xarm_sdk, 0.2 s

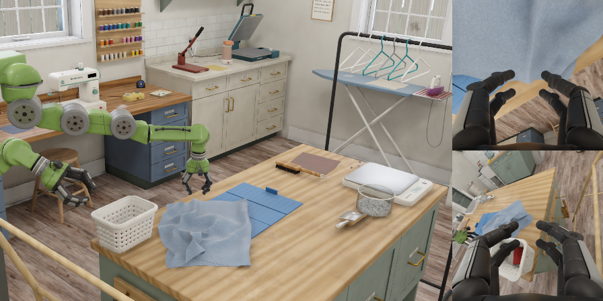R 446 181 1178, 66 53 -53, 28 -83 -48, 28, tips 19 -22 146, 18 22 147, -18 22 147, -18 -22 147. L 390 756 981, -7 5 -100, -66 -76 0, 42, tips 18 29 146, 18 -29 146, -18 -29 146, -18 29 147. Camera 1706 -711 1924, -58 73 -36, 77 64 5
right.set_servo_cartesian([445.5, 180.9, 1178.0, -137.8, -43.9, -13.3])
right.set_gripper_position(188)
right.move_thumb(18.6, -21.9, 146.3)
right.move_index(18.4, 22.0, 146.5)
right.move_middle(-18.4, 22.2, 146.5)
right.move_ring(-18.4, -22.2, 146.5)
left.set_servo_cartesian([390.2, 756.1, 981.3, 179.8, 4.9, -41.0])
left.set_gripper_position(285)
left.move_thumb(18.4, 29.4, 146.4)
left.move_index(18.4, -28.9, 146.3)
left.move_middle(-18.4, -29.1, 146.3)
left.move_ring(-18.4, 29.1, 146.6)

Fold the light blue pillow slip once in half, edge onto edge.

right.set_servo_cartesian([445.2, 180.4, 1177.6, -137.9, -43.9, -13.3])
right.set_gripper_position(191)
right.move_thumb(18.6, -21.8, 146.3)
right.move_index(18.4, 21.9, 146.6)
right.move_middle(-18.4, 22.1, 146.6)
right.move_ring(-18.4, -22.1, 146.6)
left.set_servo_cartesian([382.8, 746.0, 981.5, 179.7, 4.0, -46.3])
left.set_gripper_position(335)
left.move_thumb(18.4, 32.5, 146.3)
left.move_index(18.4, -32.8, 146.3)
left.move_middle(-18.4, -33.0, 146.3)
left.move_ring(-18.4, 32.9, 146.6)
